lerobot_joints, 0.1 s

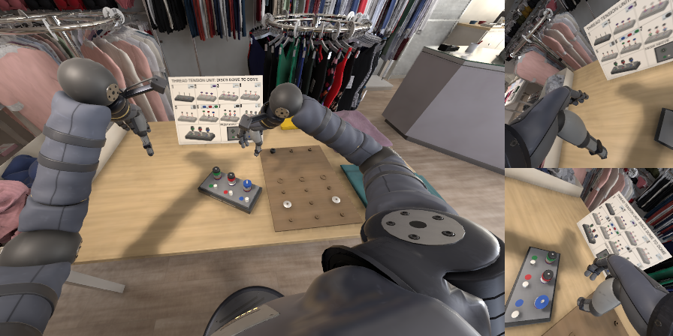R joints 50 54 -34 123 58 -91 38, 501 -235 172, -2 2 -100, 98 20 -1, 44, tips 15 18 124, 24 76 125, 6 76 125, -10 40 66, -21 39 59. L joints 67 6 -38 92 24 -111 41, 609 47 237, 0 0 -100, -100 0 0, 96, tips 15 12 123, 21 -106 124, 4 -106 125, -13 -107 122, -28 -104 102. Torso joints 655. Base. Camera 120 -37 545, 59 -32 -74, -47 -88 0
{"right_j1.pos": 49.9, "right_j2.pos": 54.3, "right_j3.pos": -34.0, "right_j4.pos": 123.2, "right_j5.pos": 58.1, "right_j6.pos": -91.0, "right_j7.pos": 38.2, "right_grip.pos": 45, "right_thumb_x.pos": 15.0, "right_thumb_y.pos": 17.6, "right_thumb_z.pos": 124.2, "right_index_x.pos": 23.8, "right_index_y.pos": 76.4, "right_index_z.pos": 125.0, "right_middle_x.pos": 6.5, "right_middle_y.pos": 76.1, "right_middle_z.pos": 125.1, "right_ring_x.pos": -9.8, "right_ring_y.pos": 40.0, "right_ring_z.pos": 66.0, "right_little_x.pos": -21.4, "right_little_y.pos": 39.4, "right_little_z.pos": 59.4, "left_j1.pos": 66.6, "left_j2.pos": 6.3, "left_j3.pos": -37.6, "left_j4.pos": 91.8, "left_j5.pos": 23.9, "left_j6.pos": -111.2, "left_j7.pos": 40.8, "left_grip.pos": 100, "left_thumb_x.pos": 15.0, "left_thumb_y.pos": 12.0, "left_thumb_z.pos": 123.1, "left_index_x.pos": 21.1, "left_index_y.pos": -105.6, "left_index_z.pos": 124.2, "left_middle_x.pos": 4.0, "left_middle_y.pos": -106.2, "left_middle_z.pos": 125.3, "left_ring_x.pos": -12.6, "left_ring_y.pos": -106.9, "left_ring_z.pos": 121.5, "left_little_x.pos": -28.1, "left_little_y.pos": -104.4, "left_little_z.pos": 102.2, "t1.pos": 654.9, "forward.pos": 0.0, "left.pos": 0.0, "turn_left.pos": 0.0}

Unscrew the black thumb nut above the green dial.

{"right_j1.pos": 52.3, "right_j2.pos": 52.3, "right_j3.pos": -35.0, "right_j4.pos": 123.3, "right_j5.pos": 58.2, "right_j6.pos": -92.5, "right_j7.pos": 37.0, "right_grip.pos": 46, "right_thumb_x.pos": 15.2, "right_thumb_y.pos": 17.9, "right_thumb_z.pos": 124.2, "right_index_x.pos": 23.8, "right_index_y.pos": 75.9, "right_index_z.pos": 125.0, "right_middle_x.pos": 6.4, "right_middle_y.pos": 75.5, "right_middle_z.pos": 125.2, "right_ring_x.pos": -9.8, "right_ring_y.pos": 40.1, "right_ring_z.pos": 65.5, "right_little_x.pos": -21.1, "right_little_y.pos": 39.4, "right_little_z.pos": 59.1, "left_j1.pos": 66.6, "left_j2.pos": 6.3, "left_j3.pos": -37.6, "left_j4.pos": 91.8, "left_j5.pos": 23.9, "left_j6.pos": -111.2, "left_j7.pos": 40.8, "left_grip.pos": 100, "left_thumb_x.pos": 15.0, "left_thumb_y.pos": 12.0, "left_thumb_z.pos": 123.1, "left_index_x.pos": 21.1, "left_index_y.pos": -105.6, "left_index_z.pos": 124.2, "left_middle_x.pos": 4.0, "left_middle_y.pos": -106.2, "left_middle_z.pos": 125.3, "left_ring_x.pos": -12.6, "left_ring_y.pos": -106.9, "left_ring_z.pos": 121.5, "left_little_x.pos": -28.1, "left_little_y.pos": -104.4, "left_little_z.pos": 102.2, "t1.pos": 654.9, "forward.pos": 0.0, "left.pos": 0.0, "turn_left.pos": 0.0}
